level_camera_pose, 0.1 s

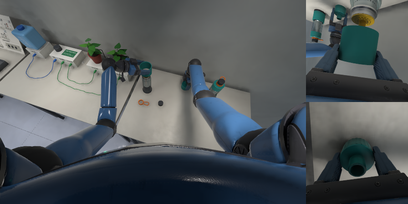R 265 819 561, 0 100 0, 11 0 -99, 68. L -49 590 534, 78 50 39, -45 0 89, 74. Base. Camera 850, 0 90 45, 100 0 0
R566705390500600500511500401068 L488648383578550539455500589074 B500500500

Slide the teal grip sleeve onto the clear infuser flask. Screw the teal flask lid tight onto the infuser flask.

R566705390500600500511500401058 L488650383578550539455500589064
